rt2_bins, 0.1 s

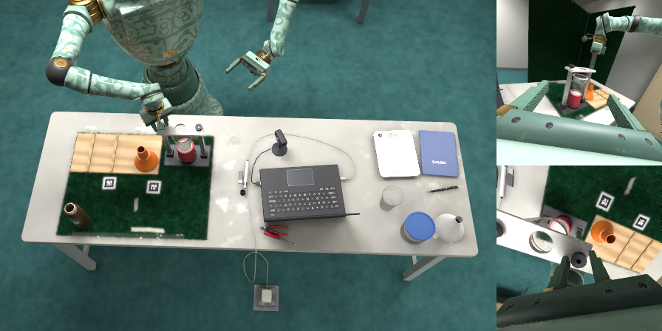R 470 -162 257, -1 -1 -100, 12 -99 1, 36. L 409 196 255, 37 -93 2, -93 -37 1, 110. Base. Camera 1413 -251 1801, -38 18 -91, 44 90 0

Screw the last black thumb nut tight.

0 128 128 128 128 128 173 171 128 128 128 128 128 128 0 128 128 128
